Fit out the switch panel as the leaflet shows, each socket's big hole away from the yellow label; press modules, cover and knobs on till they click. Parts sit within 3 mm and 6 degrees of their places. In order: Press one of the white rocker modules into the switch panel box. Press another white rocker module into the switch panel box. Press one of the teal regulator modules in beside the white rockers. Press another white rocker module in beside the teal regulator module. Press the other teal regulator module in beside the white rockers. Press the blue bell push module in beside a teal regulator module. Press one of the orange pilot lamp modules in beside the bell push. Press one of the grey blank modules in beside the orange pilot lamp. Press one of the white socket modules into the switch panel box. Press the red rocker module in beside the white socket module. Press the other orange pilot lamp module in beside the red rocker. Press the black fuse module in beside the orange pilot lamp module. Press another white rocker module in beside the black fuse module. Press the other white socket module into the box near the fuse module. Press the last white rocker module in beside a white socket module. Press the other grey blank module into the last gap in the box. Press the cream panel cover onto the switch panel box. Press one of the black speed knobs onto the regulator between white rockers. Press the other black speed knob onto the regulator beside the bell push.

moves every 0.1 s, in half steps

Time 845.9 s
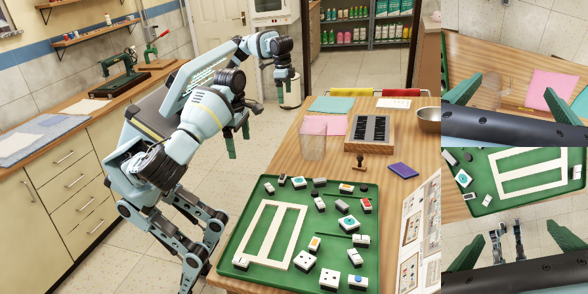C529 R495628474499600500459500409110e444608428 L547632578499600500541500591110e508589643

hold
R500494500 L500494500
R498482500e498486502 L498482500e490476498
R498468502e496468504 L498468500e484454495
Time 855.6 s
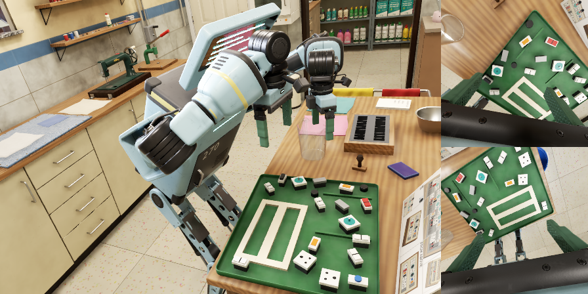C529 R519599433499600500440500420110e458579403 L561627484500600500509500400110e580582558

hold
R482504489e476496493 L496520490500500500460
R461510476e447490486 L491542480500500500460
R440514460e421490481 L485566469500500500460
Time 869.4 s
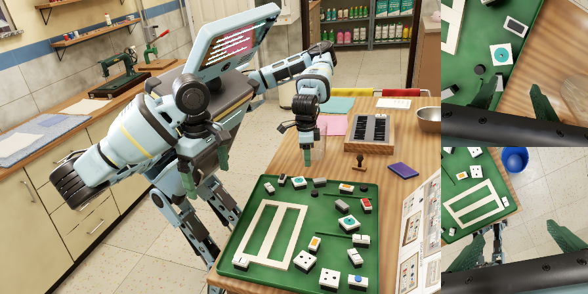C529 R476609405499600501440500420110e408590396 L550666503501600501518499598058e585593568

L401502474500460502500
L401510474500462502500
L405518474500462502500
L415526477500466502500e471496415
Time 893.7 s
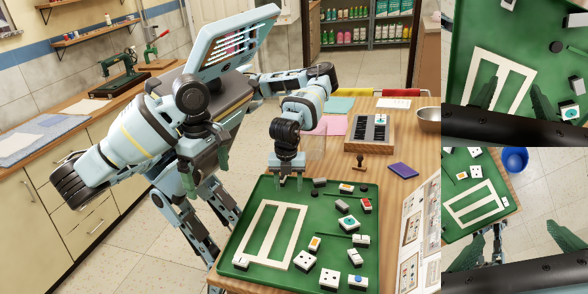C529 R476609405499600501440500420110e408590396 L528669466500600501597500475058e574601529

L448526452e458512440
L461522464e468512457
L475518477500500500500e479510473
L487512485e487506483
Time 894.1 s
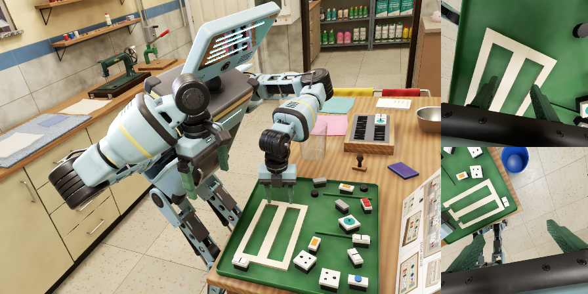C529 R476609405499600501440500420110e408589396 L520673459500600501597500477058e566603519

L492508494e494508492
hold
hold
hold
hold
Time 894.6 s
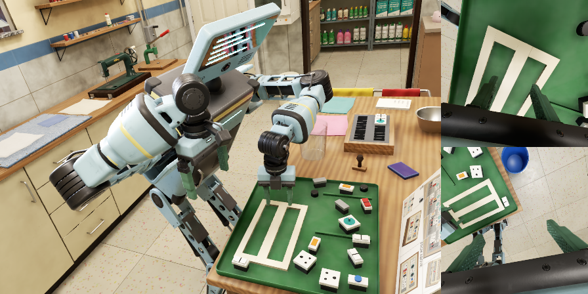C529 R476609405499600501440500420110e408590396 L520674458500600501597500477058e566604518

B500498498
B502493492
B504486484
B507479476
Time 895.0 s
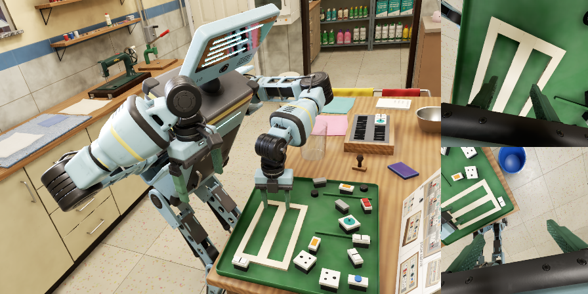C529 R470609401499600500438500422110e404590394 L516674453500600500596500473058e564604513

B509474470
B510469465
B510467462
B510466461
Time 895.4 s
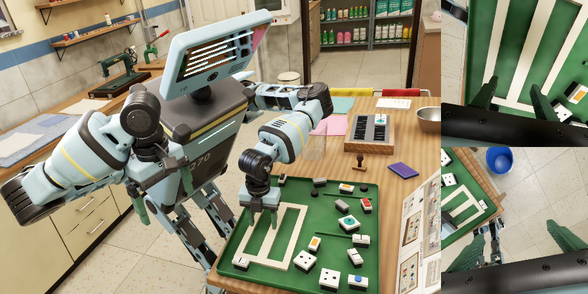C529 R451609386499600501430500429110e385590387 L502674433500600501593500463058e557604489

B510467462
L500500500 B509469465
B508474470
B507479476
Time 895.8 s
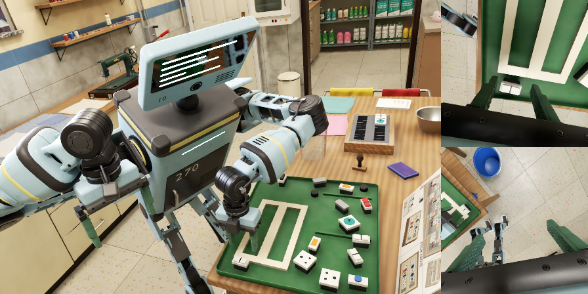C529 R431609375500600501423500436110e365590382 L487674416500600501589500454058e547604465

B505486484
B502493492
hold
hold
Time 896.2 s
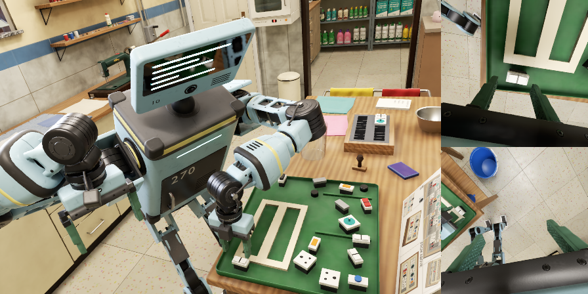C529 R427609373500600501422500438110e359590381 L483674413500600501588500452058e543604458

hold
hold
hold
hold
hold
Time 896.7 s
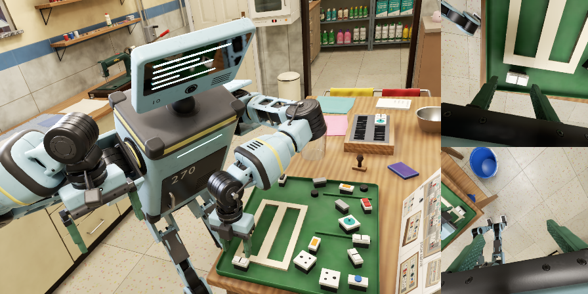C529 R427609373500600501422500438110e359590381 L483674413500600501588500452058e543604459

L504518496
L508536492500498500500
L506540494
L502532498
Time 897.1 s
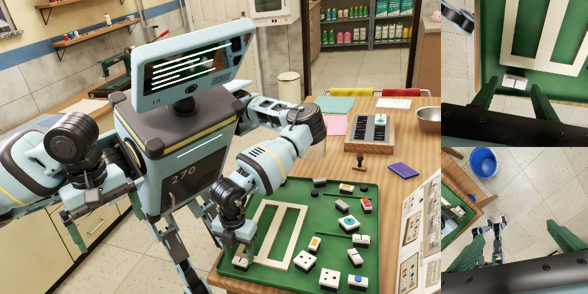C529 R427609373500600501422500438110e359590381 L485680412500600501588500453058e543608458

L500522500
L500514500
hold
hold
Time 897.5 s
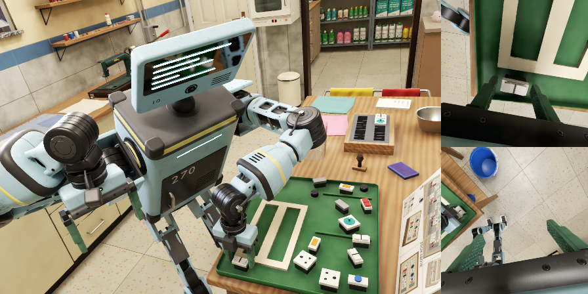C529 R427609373500600501422500438110e359590381 L485683412500600501588500453058e543610458

L500500500500500500460
L500500500500500500460
L500500500500500500460
L500500500500500500490
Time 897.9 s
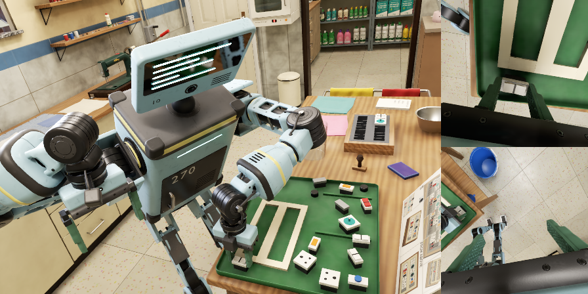C529 R427609373500600501422500438110e359590381 L485683412500600501588500453044e543610458

L500500500500500500490
L500500500500500500490
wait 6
L500476500
L500452500
L506428504e508456510
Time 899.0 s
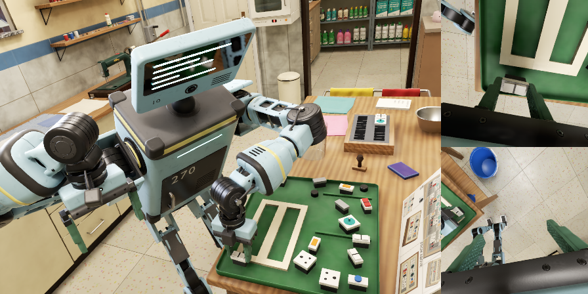C529 R427609373500600501422500438110e359590381 L485676412500600501588500453044e544607458

L516416513e515448517
L535422533e535448535
L556442554502498500500
L571466569
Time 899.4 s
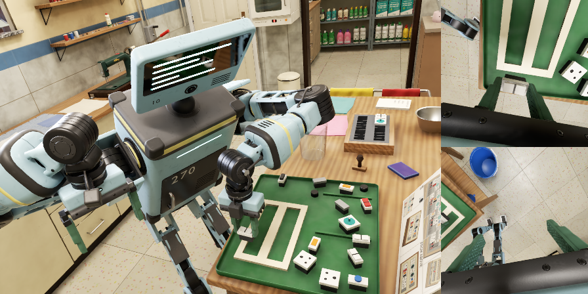C529 R427609373500600501422500438110e359590381 L493661420500600500589500454044e551597466

L577486575
L577496577
L577500575500498500500e564494589
L579500575
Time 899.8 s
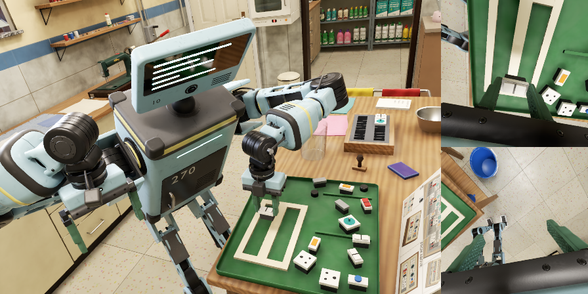C529 R427609373500600501422500438110e359590381 L510660437500600500589500455044e567596484

L579500577
L579500577
L581500575
L581500573e531512615
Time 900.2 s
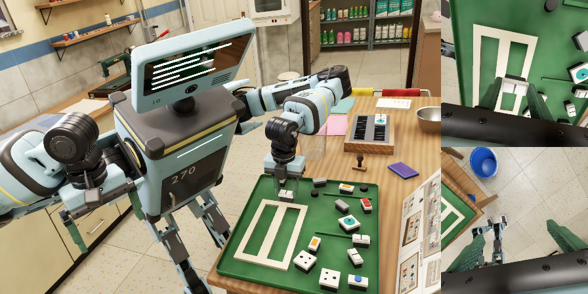C529 R427609373500600501422500438110e359590381 L527660453500600500589500455044e578598507

L581500571e521510617
L581498571500498498500e513514621
L581498571e505522622
L581500573e495526622
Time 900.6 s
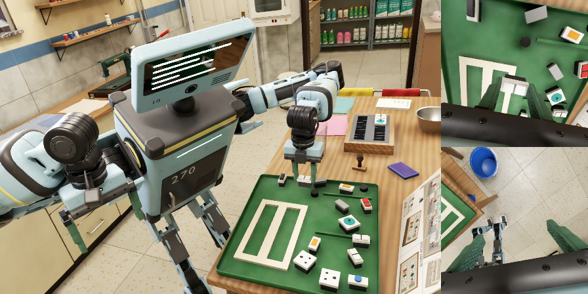C529 R427609373500600501422500438110e359590381 L545660469500600499589500455044e581602534

L581500573502498500500e485524616
L579498575
L577498577
L575500579500498498500
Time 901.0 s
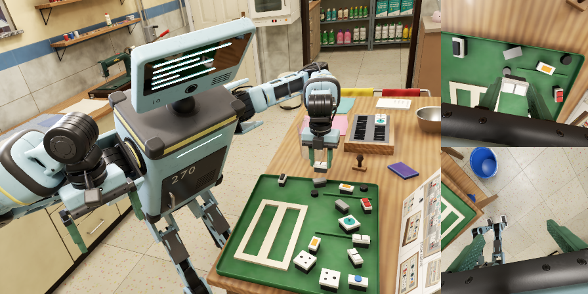C529 R427609373500600501422500438110e359590381 L561660485499600500590501456044e576608559

L575500579
L575498579
L577498579
L577500577
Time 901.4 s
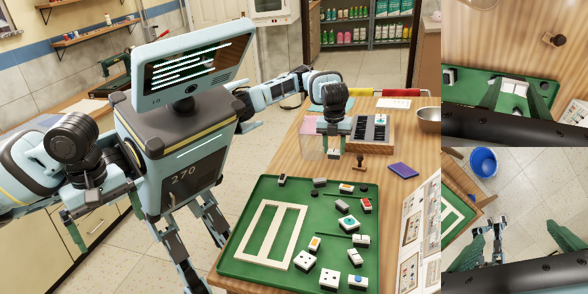C529 R427609373500600501422500438110e359590381 L577660502499600499590501456044e567615577

L579500577502498498500
L579498575e469520535
L579498575e473520527
L579498575e477516523
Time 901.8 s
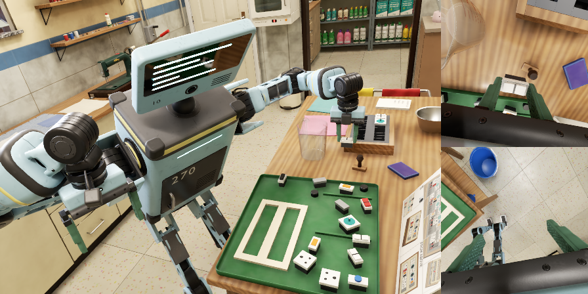C529 R427609373500600501422500438110e360590381 L594659519499600499590501457044e559619585

L579498575e483508517
L579500575e490506510
L579500575502498500500
L579498575
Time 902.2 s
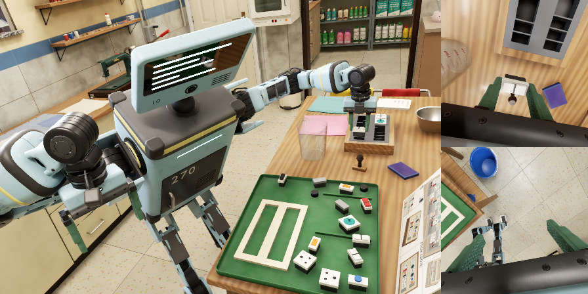C529 R427609373500600501422500438110e359590381 L611659535498600499591501458044e557620588

L579500575
L579498575500498498500
L581498575
L581502573
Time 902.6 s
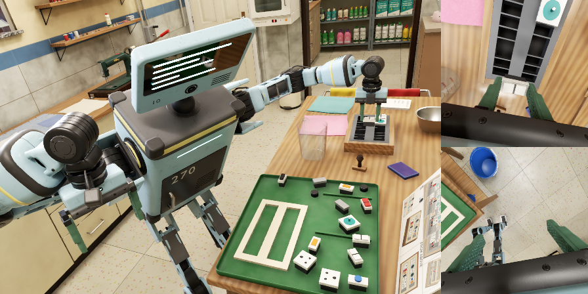C529 R427609373500600501422500438110e359590381 L627659552498600498591501459044e559618586

L579508571502500498500
L569516565
L560522554
L546522542
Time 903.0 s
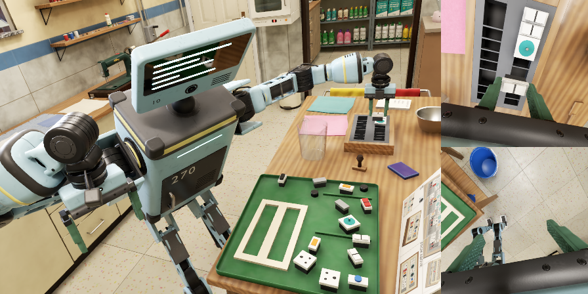C529 R427609373500600501422500438110e359590381 L641663565498600498591501459044e565615579

L535520529
L523514515
L514508507
L506504502
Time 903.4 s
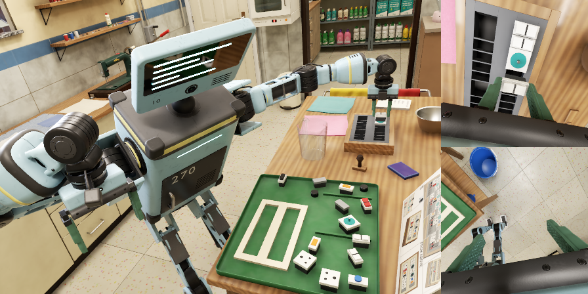C529 R427609373500600501422500438110e359590381 L645666569499600498591500459044e569614574

hold
L500500500
hold
L500504500
L500522500500498500500
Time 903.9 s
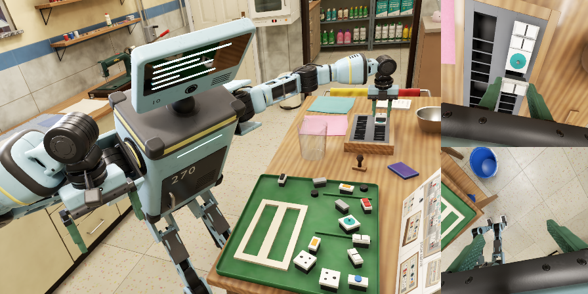C529 R427609373500600501422500438110e359590381 L645667569499600499591500459044e569614574

L500538500
L500532500
L500518500
L500514500
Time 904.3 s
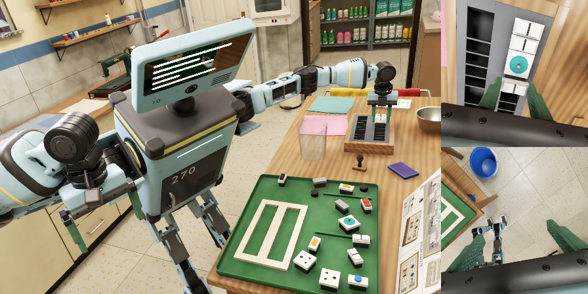C529 R427609373500600501422500438110e359590381 L645673569499600499591500460044e569615574

L500516500
L500520500
L500524500
L500526502
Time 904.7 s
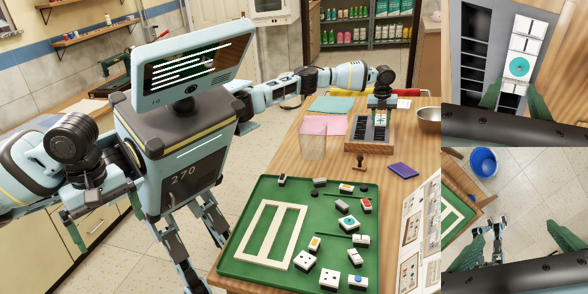C529 R427609373500600501422500438110e359590381 L645677569499600499591500460044e569616573

L500524502
L500524502
L500520502
L500510502
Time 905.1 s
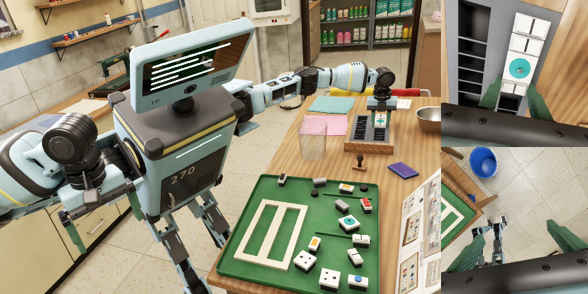C529 R427609373500600501422500438110e359590381 L645678569499600498592500460044e569616573

L500500502
L500498502
hold
hold
hold
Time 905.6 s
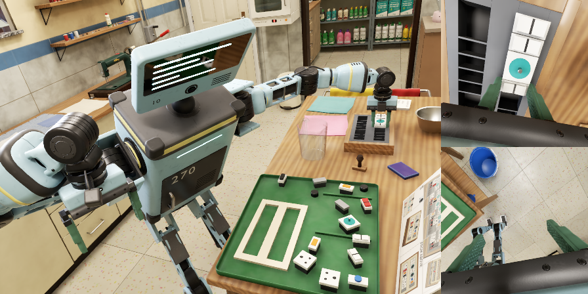C529 R427609373500600501422500438110e359590381 L645678569499600498591500460044e569616573

L500498502502500500514
hold
hold
hold
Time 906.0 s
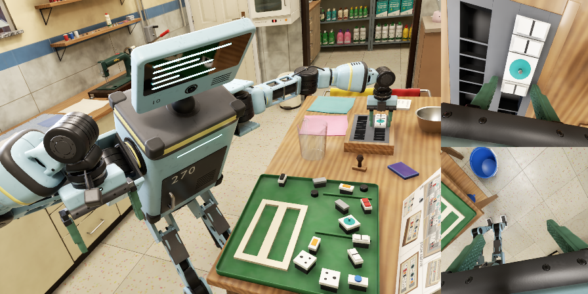C529 R427609373500600501422500438110e359590381 L645678569499600499591501460058e569616573

L500496498
L500478498
L498456494500502500500
L483448469500508500500
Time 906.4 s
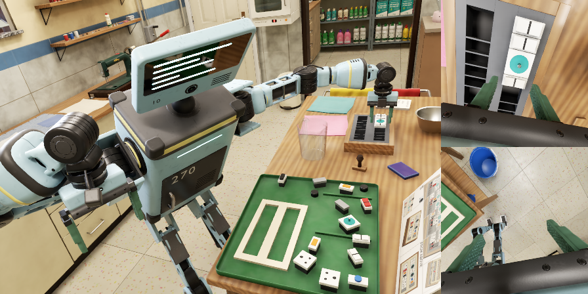C529 R427609373500600501422500438110e359590381 L644672568499600499591501458058e568615574

L466454441500512500500
L455470420500516500500
L448486410500516500500
L444496404500518502500
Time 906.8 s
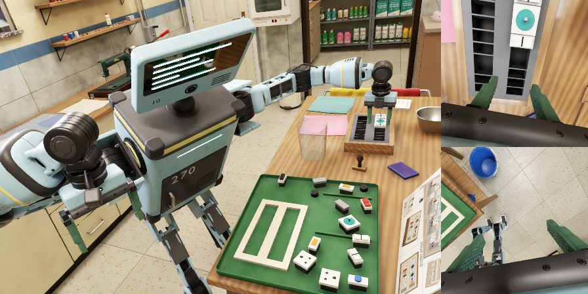C529 R427609373500600501422500438110e359590381 L634666551500600500586500448058e564615580

L444500404498518502500
L444502402498518502500
L442502402498516502500
L442502402500516502500
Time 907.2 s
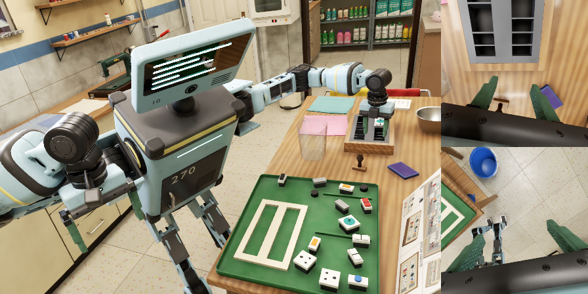C529 R427609373499600501422500438110e359590381 L622666530499600500578500438058e564615580

L444502402500518500500
L444502404498518500500
L444500404498518502500
L444500404500518502500
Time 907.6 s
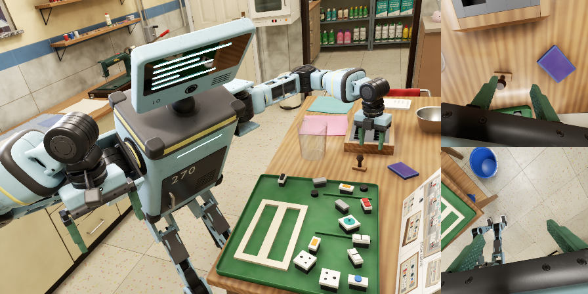C529 R427609373500600501422500438110e359590381 L611666510499600500569501428058e568615575

L444502402500518500500
Re500502500 L444502404498516500500e528490449
L444500404498516502500
L446498404500518500500
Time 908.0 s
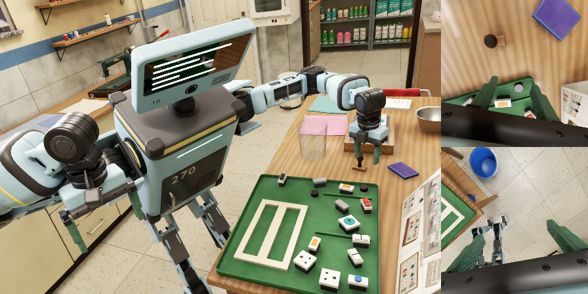C529 R427609373500600501422500438110e360590381 L599666489499600500560500420058e574613564

L444502406500518500500
L444500406498516500500
L444500404498516500500
L444502404500518500500
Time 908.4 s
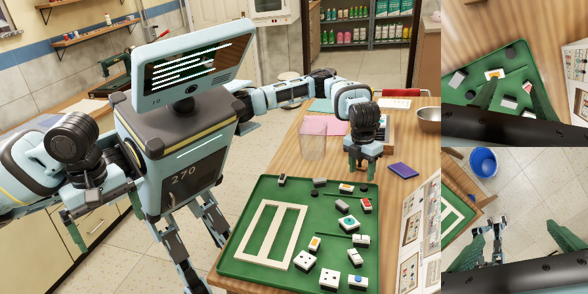C529 R427609373499600501422500438110e360590381 L587666468500600500549500413058e580612547

L444502404500518502500e514488406
L446506406500518502500e510490406
Re500500502 L446516410500518500500e502498408
L451526420500514500500e499510418
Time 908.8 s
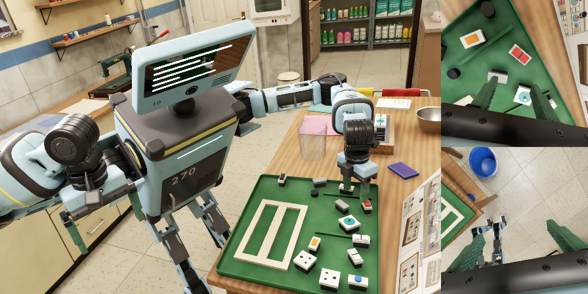C529 R427609373500600501422500438110e360591381 L575668448500600501537501407058e582611527

L461524428498512500500e495506430
L470532451500510500500e494512446
L479522463498508500500e495510464
L487516477498506500500e497504480
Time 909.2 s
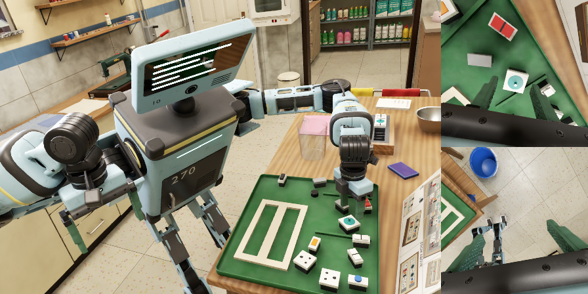C529 R427609373499600501422500438110e359590381 L569674438499600501531501405058e581613514

L493510486e497500484
Le498502492
hold
hold
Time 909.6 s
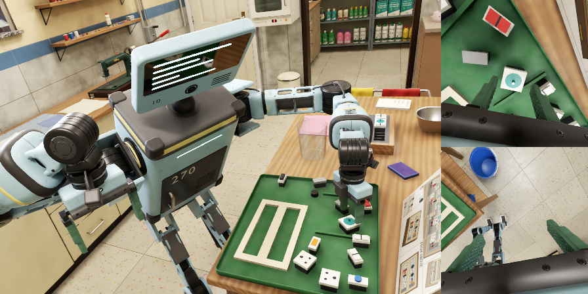C529 R427609373500600501422500438110e359590381 L569675437500600500530500405058e580613512

L500498500
L498502500
L496516500500502498500
L494528502
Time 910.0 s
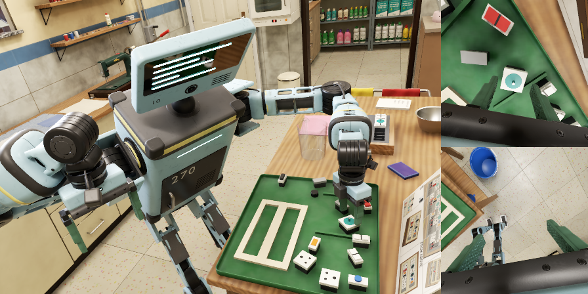C529 R427609373500600501422500438110e359590381 L568677437500600500529500404058e580614512

L494532502
L498528500
L500520500
L500512500
